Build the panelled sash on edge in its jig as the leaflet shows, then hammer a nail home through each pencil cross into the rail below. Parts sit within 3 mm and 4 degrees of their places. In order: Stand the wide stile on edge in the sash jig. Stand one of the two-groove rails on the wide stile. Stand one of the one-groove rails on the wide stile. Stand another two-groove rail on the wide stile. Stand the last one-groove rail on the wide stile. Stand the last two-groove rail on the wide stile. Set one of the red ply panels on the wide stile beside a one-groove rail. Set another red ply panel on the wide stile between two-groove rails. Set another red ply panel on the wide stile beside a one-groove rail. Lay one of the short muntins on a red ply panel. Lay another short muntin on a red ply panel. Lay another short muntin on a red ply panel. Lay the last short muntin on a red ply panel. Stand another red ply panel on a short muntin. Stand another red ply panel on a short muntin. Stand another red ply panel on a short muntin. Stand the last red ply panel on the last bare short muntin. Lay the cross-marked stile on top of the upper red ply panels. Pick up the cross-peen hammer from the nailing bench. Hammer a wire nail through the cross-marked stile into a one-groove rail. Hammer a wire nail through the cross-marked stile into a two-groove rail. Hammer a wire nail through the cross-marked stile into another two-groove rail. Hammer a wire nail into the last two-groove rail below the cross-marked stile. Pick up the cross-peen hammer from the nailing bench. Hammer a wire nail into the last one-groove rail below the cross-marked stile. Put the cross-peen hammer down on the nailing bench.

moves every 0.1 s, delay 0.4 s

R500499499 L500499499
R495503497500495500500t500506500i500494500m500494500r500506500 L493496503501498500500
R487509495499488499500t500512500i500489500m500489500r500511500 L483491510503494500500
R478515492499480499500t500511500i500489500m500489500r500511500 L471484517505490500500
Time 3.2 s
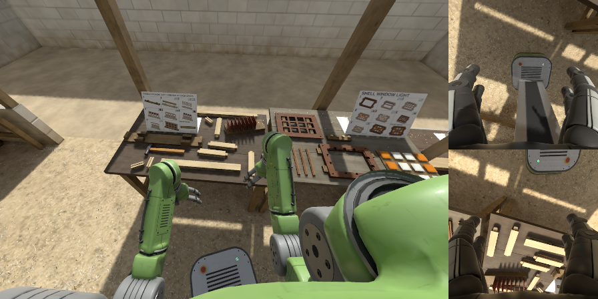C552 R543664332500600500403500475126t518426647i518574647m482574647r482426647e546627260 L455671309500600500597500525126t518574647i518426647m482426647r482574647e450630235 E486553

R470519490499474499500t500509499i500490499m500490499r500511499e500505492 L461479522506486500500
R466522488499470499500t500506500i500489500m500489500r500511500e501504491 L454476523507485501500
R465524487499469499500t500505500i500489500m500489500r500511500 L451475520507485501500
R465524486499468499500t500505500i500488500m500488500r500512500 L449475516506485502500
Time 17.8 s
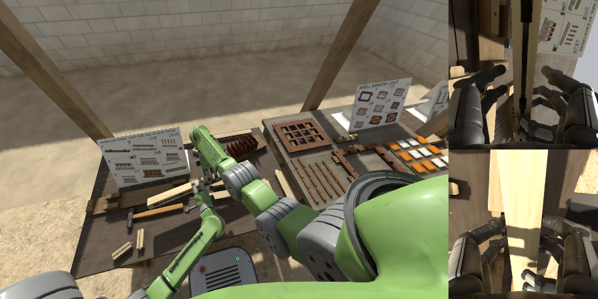C553 R484688346516591463537459417040t519472646i518528646m482528646r482472646e514613306 L467688336463540584482408536048t518532647i518468647m482468647r482532647e445647224 E486553

Lt500495500i500505500m500505500r500495500
Lt500495500i500505500m500505500r500495500
Lt500495500i500505500m500505500r500495500
Lt500495500i500505500m500505500r500495500
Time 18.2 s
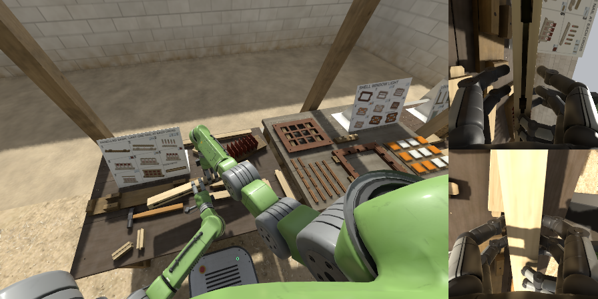C553 R484688346516591463537459417040t519472646i518528646m482528646r482472646e514613306 L468688336463540584482408536036t518526647i518473647m482473647r482527647e445647224 E486553

Lt500494500i500505500m500505500r500495500
L500500499t500500499i500501500m500501500r500495500
Lt500490496i500514495m500514495r500486495
Lt500477489i500532484m500532484r500470485
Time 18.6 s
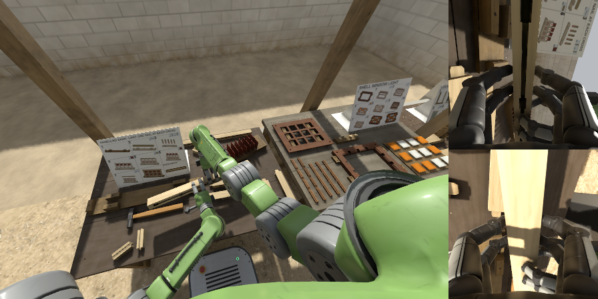C553 R484688346516591463537459417040t519472646i518528646m482528646r482472646e514613306 L468688336463540584482408536026t518521647i518479647m482478647r482521647e445647224 E486553

Lt500467482i500544472m500544472r500457472
Lt500467482i500544472m500544472r500457472
R501498499500500500500t500528489i500460483m500460482r500540482
Rt500512496i500482495m500482495r500518495
Rt500499500i500500501m500500501r500500501 Lr500458473
Rt500499500i500501500m500501500r500499500
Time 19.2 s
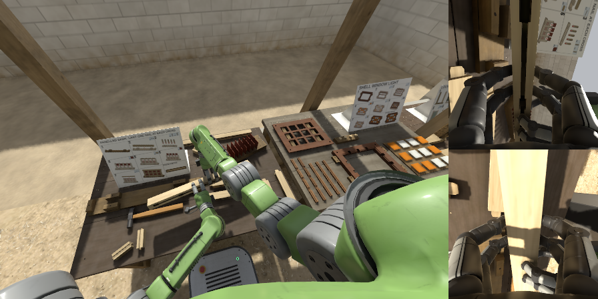C553 R484688346517591463537459417040t519472646i518528646m482528646r482472646e514613306 L467688336462540584482408536021t518518646i518481646m482481646r482518646e445647224 E486553

Rt500499500i500501500m500501500r500499500
Rt500499499i500501499m500501499r500499499
Rt500496500i500503500m500503500r500496500
Rt500489501i500510500m500510500r500489500
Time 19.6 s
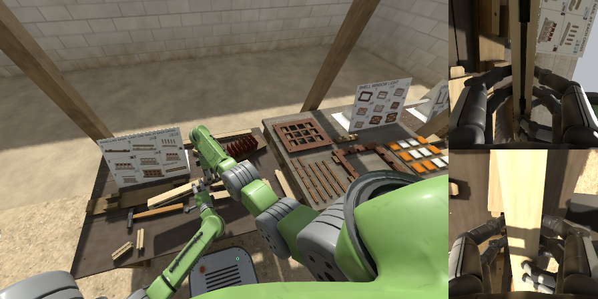C553 R484688346517591463537459417045t519470646i518531647m482530647r482470647e514613306 L467689336462540583482408536021t518518646i518481646m482481646r482518646e445647224 E486553

Rt500488501i500513500m500513500r500488500
Ri500509500m500510500
Rm500505500
hold
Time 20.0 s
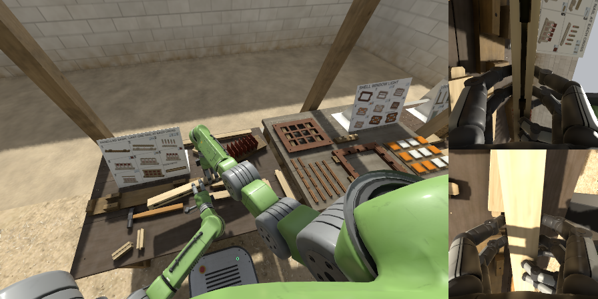C553 R484688346516591463537459417054t519465646i518535646m482534647r482465647e514613306 L467689336462540583482409536021t518518646i518481646m482480646r482518646e445647224 E486553

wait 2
R498486504
R496472510
R497462518500502501500
R505462521500503500500
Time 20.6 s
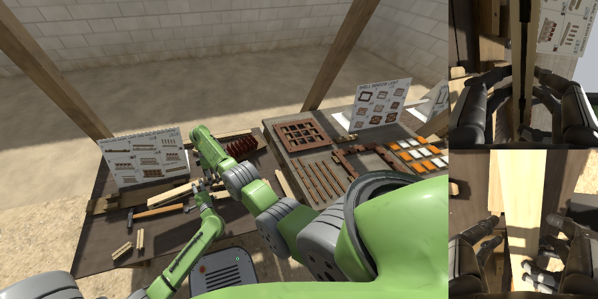C553 R484688346517591463537459417071t519456647i518543646m482544647r482456647e514613306 L467689336462540583482408536021t518518646i518481646m482480646r482518646e445647224 E486553

R524473526500508500500
R544489527500512500500 L499498499499500500500
R557498526500515500500 L487499499494501498500
R560499524500515500500 L472499499489502496500
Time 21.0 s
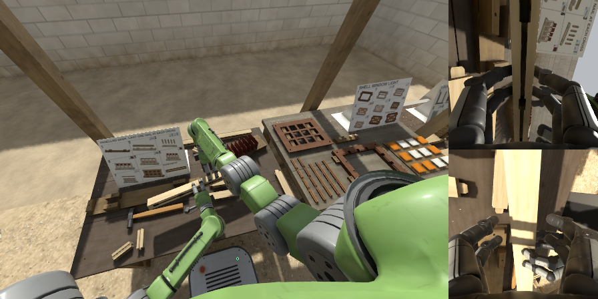C552 R483677351515591462536459416071t519456647i518543646m482544647r482456647e513604311 L467689336462540583482408536021t518518646i518481646m482480646r482518646e445647224 E486553

R560499520500515500500 L456499498484503494500
R559499517500515499500 L446499498480503493500
R559499513500515499500 L441499498478503493500
R561499511500515499500 L439499499477503493500
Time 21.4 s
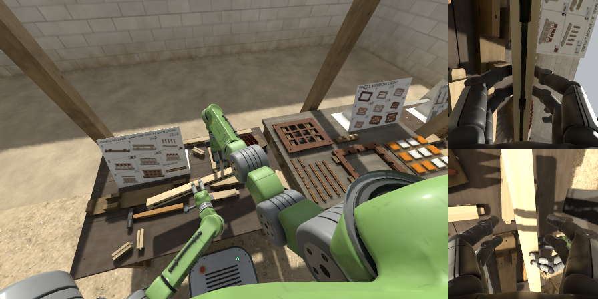C553 R501673362509591460521459411071t519456647i518543646m482544647r482456647e525603316 L464689335464546581481411542021t518518646i518481646m482480646r482518646e444647220 E486553

R560500508500515499500 L440499499477504492500
R556500505501514499500 L441499500477504492500
R545500501501511500500 L440500500477504493500
R532499499500507500500 L439500500476503493500
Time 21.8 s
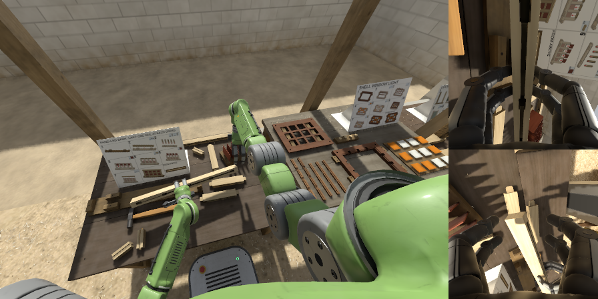C552 R525672370500591459502459409071t519456647i518543646m482544647r482456647e539603320 L442690335473571565476429566021t518518646i518481646m482480646r482518646e450645219 E486553

R516498499500504499500 L438501499476503493500
R505498499 L439501500476503493500
L441503500477503493500
L448506500479502493500
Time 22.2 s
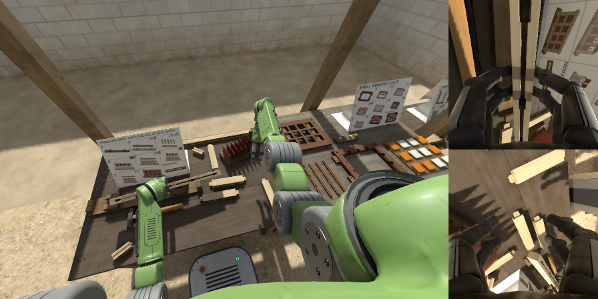C553 R544673372493591460486459410071t519456647i518543646m482544647r482456647e547603320 L420691334484588544474453585021t518518646i518481646m482481646r482518646e450645232 E486553

L466512498485501496500
L484515498493501498500
L498512497
L501503499500500501500
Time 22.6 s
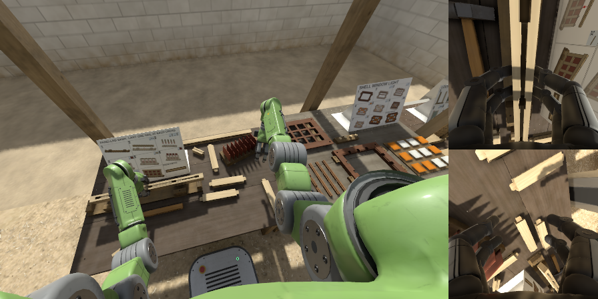C553 R549673372492591460482459410071t519456647i518543646m482544647r482456647e550603320 L393694333497599510476489596021t518518646i518481646m482481646r482518646e432636263 E486553

L502498499
hold
hold
hold
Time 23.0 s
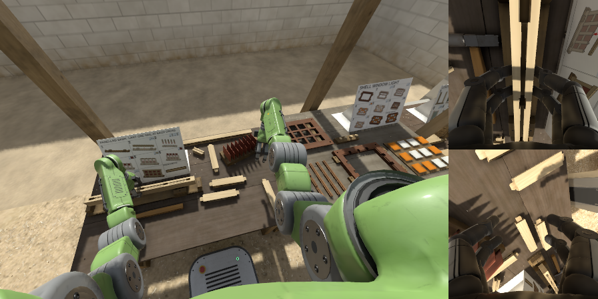C553 R549673372492591460483459410071t519456647i518543646m482544647r482456647e550603320 L386700333500600500477500597021t518518646i518481646m482481646r482518646e428633267 E486553

L500497500
R499499498
L500497499
hold
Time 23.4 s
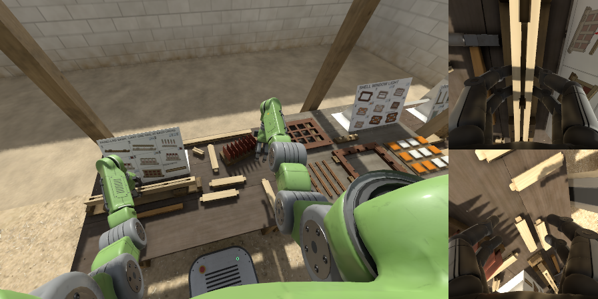C553 R548673372492591460483459410071t519456647i518543646m482544647r482456647e550603320 L386700333499600500477500597021t518518646i518481646m482481646r482518646e428634267 E486553

hold
L499503499500500498500
L499507499
L500508498501499498500
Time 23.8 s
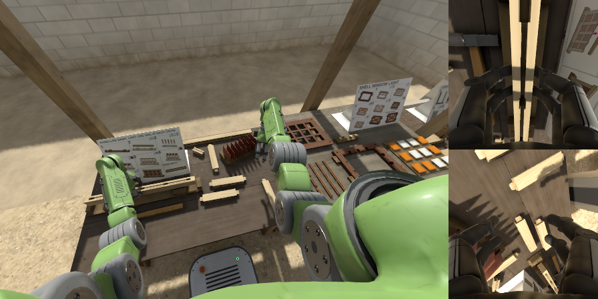C553 R548673372492591460483459410071t519456647i518543646m482544647r482456647e550603320 L386699333499600500477500597021t518518646i518481646m482481646r482518646e428634267 E486553

L501506499
L500505499
L500505499
L501507498
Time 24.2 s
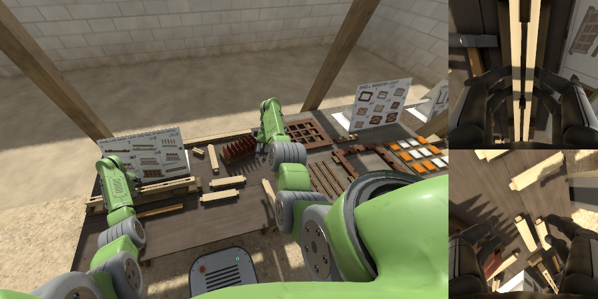C553 R548673372492591460483459410071t519456647i518543646m482544647r482456647e550603320 L386702333501600500477500597021t518518646i518481646m482481646r482518646e427633267 E486553

L501509499
L501510499
L501510499
L500505499
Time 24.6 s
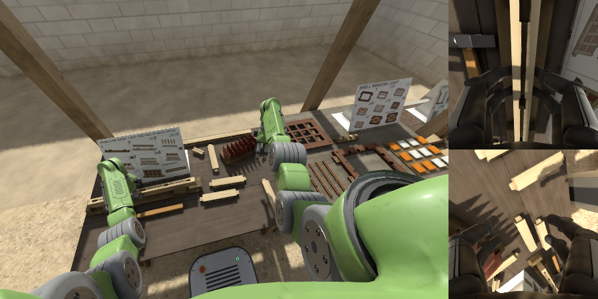C553 R548673372492591460483459410071t519456647i518543646m482544647r482456647e550603320 L386705333501600501476500597021t518518646i518481646m482481646r482518646e427634268 E486553

L500501498500500500500
Lt500469484
hold
hold
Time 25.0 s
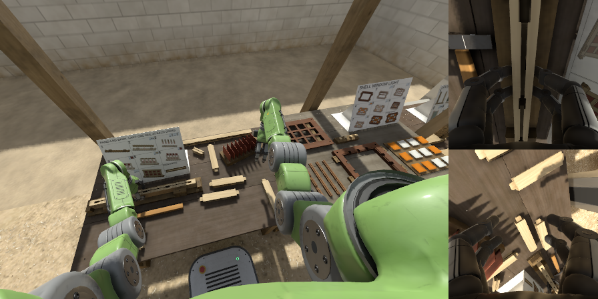C553 R548673372492591460483459410071t519456647i518543646m482544647r482456647e550603320 L386709333501600501476500597021t518518646i518481646m482481646r482518646e427634268 E486553

hold
Lt500483493i500525489m500525489r500476489
Lt500499500i500501500m500501500r500499500
Lt500501500i500499500m500499500r500501500
Lt500501500i500499500m500499500r500501500
Lt500501500i500499500m500499500r500501500
Lt500502500i500498500m500498500r500501500
Lt500509500i500492500m500492500r500509500
Lt500513500i500489500m500489500r500514500
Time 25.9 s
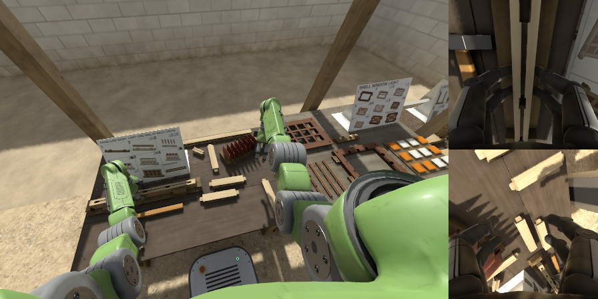C553 R548673372492591460483459410071t519456647i518543646m482544647r482456647e549603320 L386709333501600500476500597025t518520646i518479646m482479646r482520646e426634268 E486553

Lt500510500m500491500r500511500
Lt500504500r500505500
hold
hold
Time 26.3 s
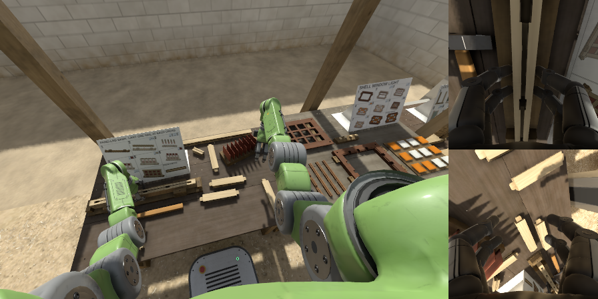C553 R548673372492591460483459410071t519456647i518543646m482544647r482456647e550603320 L386710333501600500476500597036t518526647i518474646m482474646r482525647e427634268 E486553

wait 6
R500500501502505497500t500506500i500494500m500495500r500506500 L501486499
R500500503504512494500t500511500i500489500m500489500r500511500 L499473498
R500500506506518492500t500504500i500493500m500494500r500506500 L491467493501498501500
R499500508507522491500t500515497i500477496m500477496r500523496 L481471485500495501500
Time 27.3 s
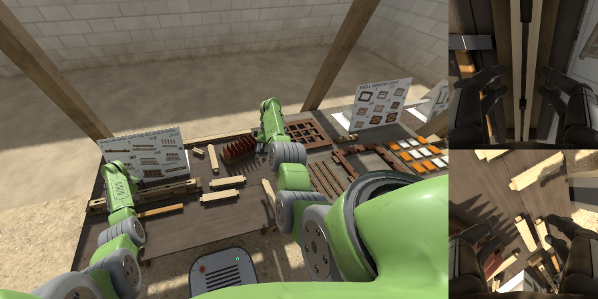C553 R548673372492591460483459410071t519456647i518543646m482544647r482456647e549603320 L386710333501600500476500597050t518533647i518467646m482467646r482533647e426634268 E486553

R498499510508525490500t500504500i500497500m500497500r500503500 L468482476500491500500
R498499510508525490500t500508499i500490498m500490498r500510498 L459493468500488500500
R497498510508526492500t500497501i500507501m500506501r500494501 L455500462499486500500
R497497509509526493500i500505501 L456500459499486500500
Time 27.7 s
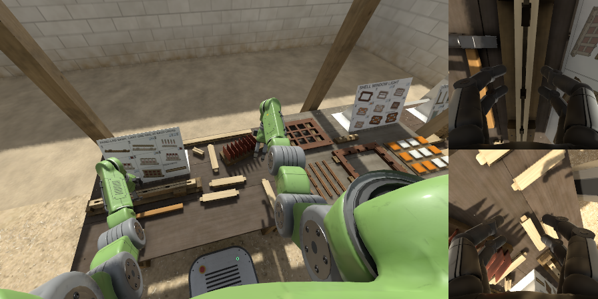C553 R548673374493594467463467413055t519464647i518535646m482536647r482464647e549608317 L384700331500600501474499597050t518533647i518467646m482467646r482533647e426634265 E486553

R498496509509526494500 L459499457500486500500
R499496508509526494500r500497501 L462499455500486500500
R499494508509526495500 L464499453500486501500
R498495506509524497500 L466499453499486501500
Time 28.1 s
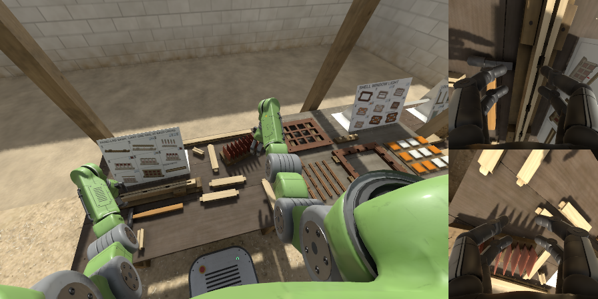C553 R547673380496598480430483430041t519471646i518528645m482528646r482472645e548614314 L367697318500600501458499591050t518533647i518467646m482467646r482533647e420633261 E486553

R498495505507519498500 L470499453499487500500
R499497503505513499500 L474499456499488500500
R500498501503507500500 L480499464500490501500
R501499500 L487499473500493501500
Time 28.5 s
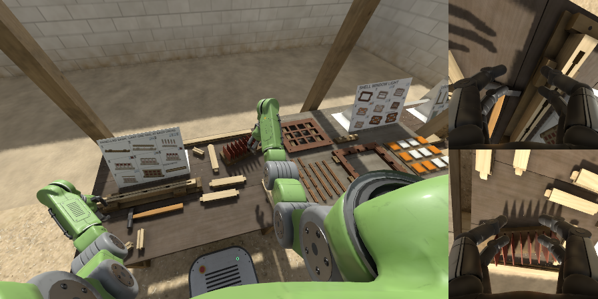C553 R546671384499600493409496459047t519469646i518531646m482532646r482468647e547619311 L352697300500600502441499581050t518533647i518467646m482467646r482533647e415633254 E486553

L494499485499496500500
R501499499500500500500
R501499499
hold
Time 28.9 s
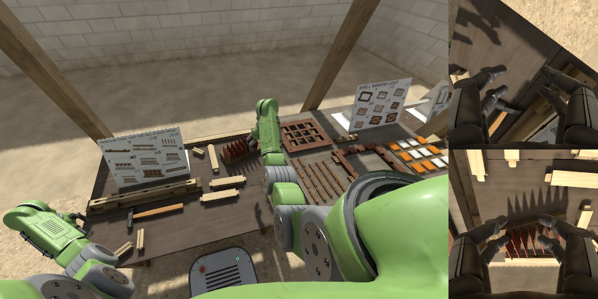C552 R546670385500600500403500475047t519469646i518531646m482532646r482468647e547621309 L342697284500600502429499570050t518533647i518467646m482467646r482533647e412633249 E486553

L501499499
hold
hold
R502500499
